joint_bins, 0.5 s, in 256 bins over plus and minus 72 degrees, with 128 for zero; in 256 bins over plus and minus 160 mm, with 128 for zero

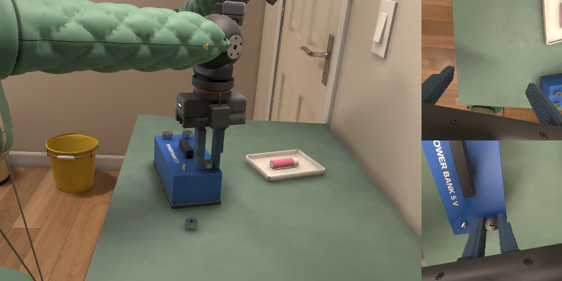R joints -59 131 65 107 108 -84 -65, 746 -260 83, 0 0 -100, 89 46 0, 18. L joints 94 32 -66 99 -82 115 -111, 751 95 208, 0 0 -100, 0 -100 0, 110. Torso joints 455. Camera 811 -984 416, -8 92 -38, 99 11 7

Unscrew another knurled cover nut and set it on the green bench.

126 128 130 128 127 127 29 22 128 128 128 128 128 128 128 255 129
